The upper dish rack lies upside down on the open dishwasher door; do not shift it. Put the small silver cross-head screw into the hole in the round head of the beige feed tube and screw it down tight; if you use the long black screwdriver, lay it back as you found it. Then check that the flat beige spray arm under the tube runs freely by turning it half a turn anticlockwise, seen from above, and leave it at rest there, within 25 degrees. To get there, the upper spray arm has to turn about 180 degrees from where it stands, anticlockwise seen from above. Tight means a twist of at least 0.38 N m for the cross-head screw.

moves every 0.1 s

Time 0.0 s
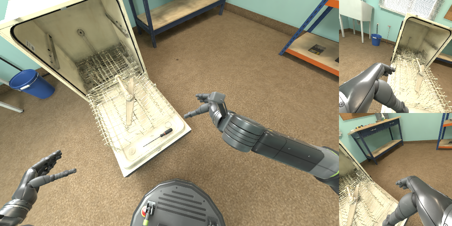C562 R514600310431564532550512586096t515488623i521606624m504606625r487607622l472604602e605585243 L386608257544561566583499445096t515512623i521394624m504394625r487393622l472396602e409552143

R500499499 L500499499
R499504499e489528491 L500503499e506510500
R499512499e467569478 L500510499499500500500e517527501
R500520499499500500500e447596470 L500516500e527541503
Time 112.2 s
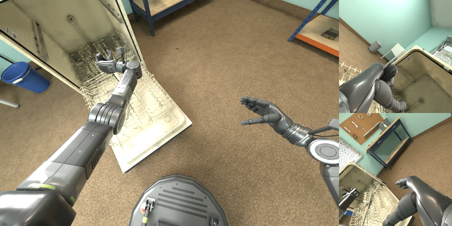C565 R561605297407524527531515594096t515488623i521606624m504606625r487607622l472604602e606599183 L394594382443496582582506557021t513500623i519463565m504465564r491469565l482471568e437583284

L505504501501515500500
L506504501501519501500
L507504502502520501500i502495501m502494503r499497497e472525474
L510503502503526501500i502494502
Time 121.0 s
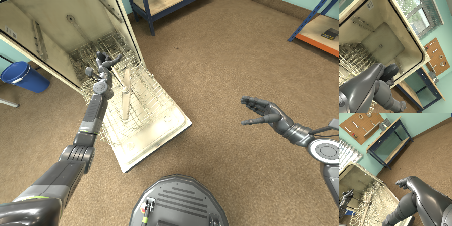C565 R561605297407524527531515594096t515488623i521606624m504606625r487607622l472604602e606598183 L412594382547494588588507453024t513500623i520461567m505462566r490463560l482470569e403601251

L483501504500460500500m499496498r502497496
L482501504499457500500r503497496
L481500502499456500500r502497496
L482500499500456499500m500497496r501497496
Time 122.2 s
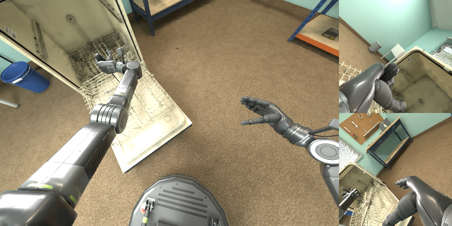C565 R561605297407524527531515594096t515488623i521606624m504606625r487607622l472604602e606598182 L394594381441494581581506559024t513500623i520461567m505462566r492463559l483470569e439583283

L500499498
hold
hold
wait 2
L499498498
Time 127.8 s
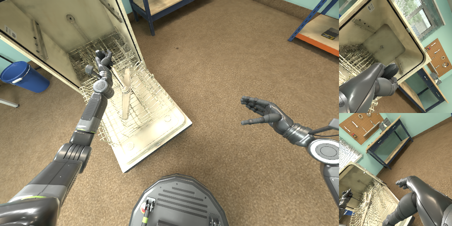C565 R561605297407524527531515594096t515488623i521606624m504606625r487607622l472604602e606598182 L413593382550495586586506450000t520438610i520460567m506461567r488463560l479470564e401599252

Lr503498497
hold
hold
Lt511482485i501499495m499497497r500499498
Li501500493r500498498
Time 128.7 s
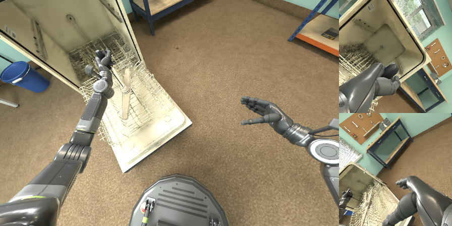C565 R561605297407524527531515594096t515488623i521606624m504606625r487607622l472604602e606598182 L413593382550495586586506450000t528437609i522460567m505462566r490463560l480470564e401599252

L500499500
L501502499501500501500
L500501499
hold
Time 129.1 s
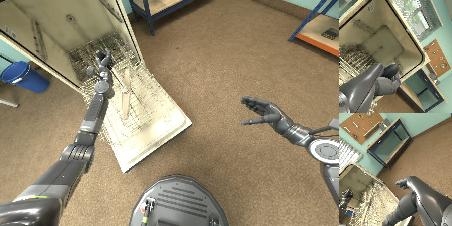C565 R561605297407524527531515594096t515488623i521606624m504606625r487607622l472604602e606598182 L413593383550494586586508450000t530436607i520459567m505462566r490463559l480470564e404601252

hold
hold
L501499499
L501500499
L501501499
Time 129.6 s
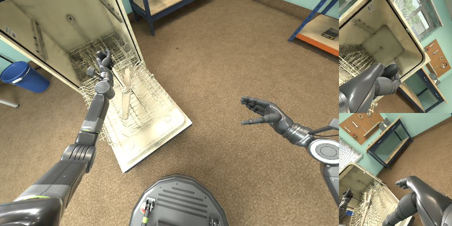C565 R561605297407524527531515594096t515488623i521606624m504606625r487607622l472604602e606598182 L413594383550494586586508450000t531435607i520459567m505462566r490463559l480470564e405601252

L500500499
L500500498
L499500498
L500501499
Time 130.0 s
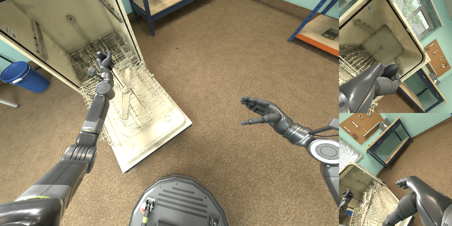C565 R561605297407524527531515594096t515488623i521606624m504606625r487607622l472604602e606598182 L413594382550494586586508450000t531435607i520459567m505462566r490463559l480470564e405602252

L499502500
hold
hold
hold
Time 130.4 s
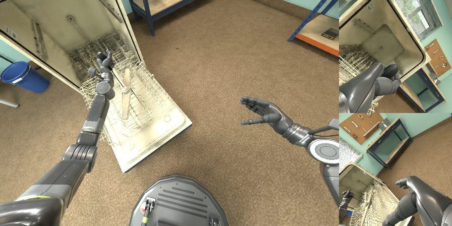C565 R561605297407524527531515594096t515488623i521606624m504606625r487607622l472604602e606598183 L413595383550494586586508450000t531435607i520459567m505462566r490463559l480470564e406602252

L494498502501485500500
L488498504501469500500
L484499504500460500500
L481500502500458500500
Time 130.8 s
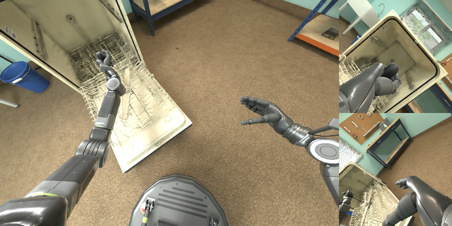C565 R561605297407524527531515594096t515488623i521606624m504606625r487607622l472604602e606598182 L406595385512494599599509488000t531435607i520459567m505462566r490463559l480470564e415604257

L480500498500456500500
L482500495501457500500
L488500494501468500500
L494500495500480500500
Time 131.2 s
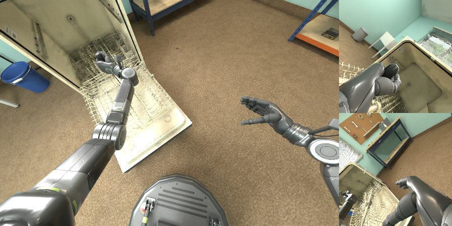C565 R561605297407524527531515594096t515488623i521606624m504606625r487607622l472604602e606598182 L397595384463494593592509537000t532435607i520459567m505462566r490463559l480470564e433597271

L495500495500486499500
L495501496500488499500
L495501496500488500500t500484485i501498496m500497498r500499499
L496501496500488500500i502499494r499498499
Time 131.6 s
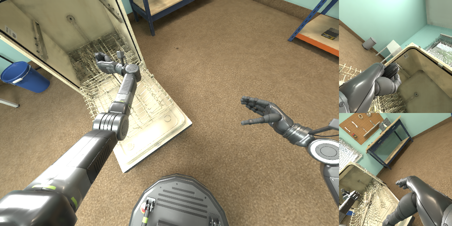C565 R561605297407524527531515594096t515488623i521606624m504606625r487607622l472604602e606598182 L395595383448494585585509552000t532434605i520459567m505462566r490463560l480470564e437590278

L497502497500489499500i502500493m500496498r499497499
L496501495500490499500t499484486i502500493m500497497r499497498
L497500494t499484486i501500493m500497496r500497497e509463520
L499499495501497500500i500500493m500498495r500497496e505480510
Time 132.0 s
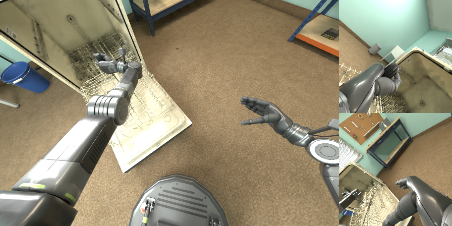C565 R561605297407524527531515594096t515488623i521606624m504606625r487607622l472604602e606599183 L393595382440495580579509561000t534433604i521459567m506462567r490463560l480470564e441576288

hold
hold
hold
hold
L500500497
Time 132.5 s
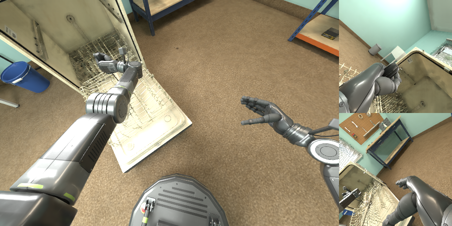C565 R561605297407524527531515594096t515488623i521606624m504606625r487607622l472604602e606598182 L394595382439494579579509561000t534432603i521459567m506462566r490463559l480470564e442573288

L500503499501504499500e495520490
L501505500501508499500
L504506499501514499500
L506505499501518500500
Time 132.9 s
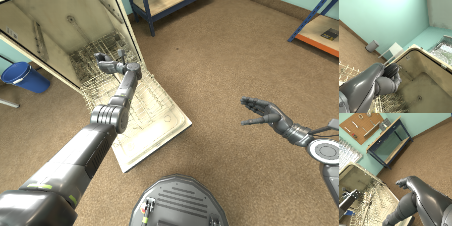C565 R561605297407524527531515594096t515488623i521606624m504606625r487607622l472604602e606599183 L395596383448495585585509553000t534432603i521459567m506462566r490463559l480470564e438586281

L508505500501520500500
L509504502501520500500
L511504502502527500500e471527468
L515504501502536500500e459525462
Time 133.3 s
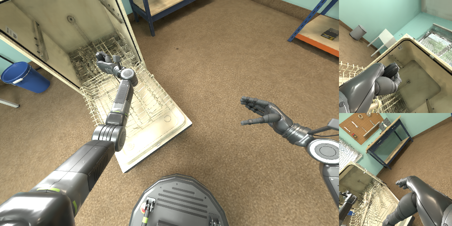C565 R561605297407524527531515594096t515488623i521606624m504606625r487607622l472604602e606599183 L399595385475495597596508525000t534432603i521459567m506462566r490463559l480470564e430600269

L518504498501542500500e451518460
L520504496501543500500e449507465
L517503494502536500500e455499476
L512503494501527500500
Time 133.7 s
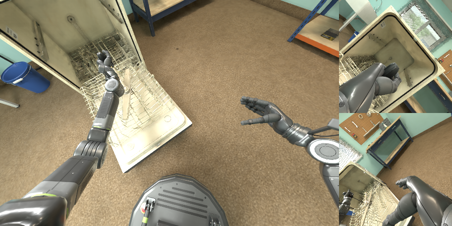C565 R561605297407524527531515594096t515488623i521606624m504606625r487607622l472604602e606599183 L409595385529495596595508471000t534431603i521459567m506462566r490463559l480470564e412604256

L508503494501521500500
L507503494502520499500e481494493
L506502494501517499500e481492496
L504501495500510499500t498486487i499499496m500497498r500499499e485493497
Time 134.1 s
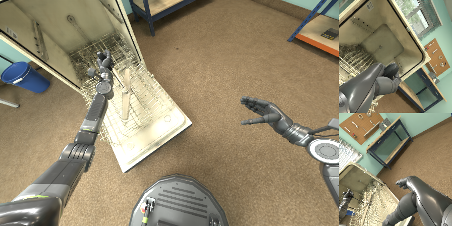C565 R561605297407524527531515594096t515488623i521606624m504606625r487607622l472604602e606599183 L413595383554495584584508447000t534431602i521459567m506462566r490463559l480470564e403600253

L502498496501501500500i498499494m499497497r500498499l500500499e494497498
L498498498502490500500i498499493r500497498e506503500
L494498500502482500500t498487487
L492499502501478500500m499498496r499497497
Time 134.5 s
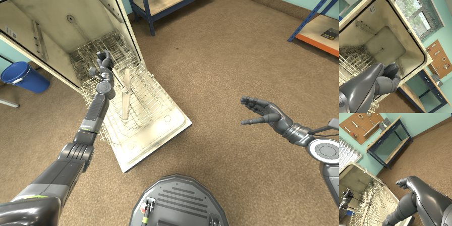C565 R561605297407524527531515594096t515488623i521606624m504606625r487607622l472604602e606599183 L411595384545495589589508456000t535429600i520459568m505462567r490463560l480470564e404600253

L489499502501473500500m499498495
L485500502501465500500
L483500501501460500500
L482501498501458500500
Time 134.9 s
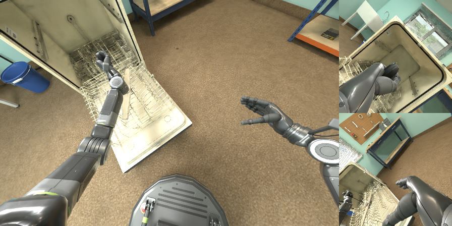C565 R561605297407524527531515594096t515488623i521606624m504606625r487607622l472604602e606599183 L404595385502494600600508499000t535428599i520459567m505462566r490463559l479470563e419603261

L484501495501461500500
L488501494500468500500
L489502494500474500500
L491502494501477500500
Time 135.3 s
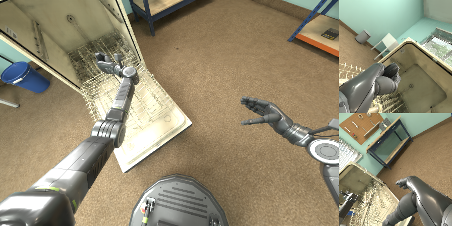C565 R561605297407524527531515594096t515488623i521606624m504606625r487607622l472604602e606598183 L397595384459494591591508542000t535428599i520459567m505462565r490463559l479470563e434594275

L494503495501484500500
L498506496500493500500
L502507498500505500500
L505506500501514500500
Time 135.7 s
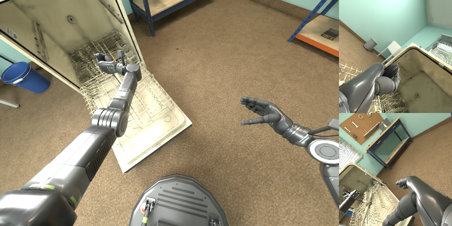C565 R561605297407523527531515594096t515488623i521606624m504606625r487607622l472604602e606599183 L395595384451495587586509550000t535428599i520459567m505463565r490463559l479470564e437588280

L507506500501519500500e478532471
L508506501501522500500
L512506501501530500500
L515506500502537500500
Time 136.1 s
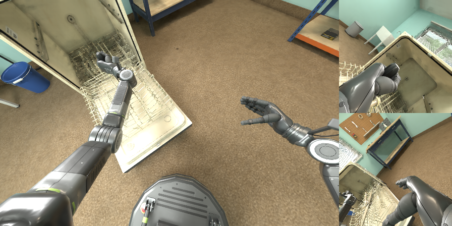C565 R561605297407524527531515594096t515488623i521606624m504606625r487607622l472604602e606599183 L401595386481495598598508519000t535428599i520459567m505462565r490463559l479470564e427600267

L518505497502540500500e450513463
L518505495502540500500
L515504493501535500500
L512504492501529500500e463489485
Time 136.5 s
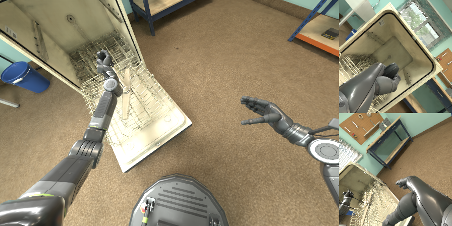C565 R561605297407524527531515594096t515488623i521606624m504606625r487607622l472604602e606599183 L410595385533495594594508468000t535428598i519459568m505462566r490463559l479470564e408602255

L511503491502526500500e470487490
L508502493501519499500e480491494
L504501494501511499500e491497496
L502500496e496500498
